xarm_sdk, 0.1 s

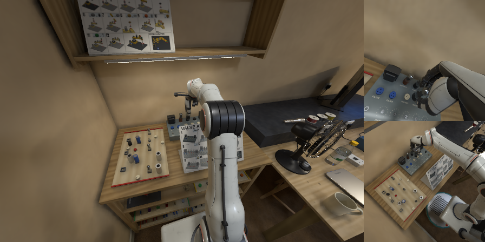R 784 -133 1022, 0 1 -100, 97 -26 0, 32, tips 21 40 176, 34 92 178, 9 94 178, -14 61 79, -32 59 72. Base. Camera 26 133 1545, 77 -21 -61, -27 -96 0
arm.set_servo_cartesian([784.5, -132.7, 1022.0, -179.9, -0.4, 75.1])
arm.set_gripper_position(201)
arm.move_thumb(20.5, 39.6, 176.4)
arm.move_index(33.6, 92.3, 177.7)
arm.move_middle(8.6, 93.8, 177.8)
arm.move_ring(-14.5, 60.8, 79.2)
arm.move_little(-31.5, 59.4, 72.0)
base.move(0.0, 0.0, 0.0)

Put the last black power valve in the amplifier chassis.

arm.set_servo_cartesian([795.6, -175.9, 1021.2, -180.0, 0.1, 72.7])
arm.set_gripper_position(108)
arm.move_thumb(21.4, 69.6, 166.5)
arm.move_index(31.4, 77.6, 173.5)
arm.move_middle(7.9, 78.4, 171.8)
arm.move_ring(-15.0, 61.6, 79.6)
arm.move_little(-31.0, 59.2, 72.3)
base.move(-0.1, 0.1, 0.0)
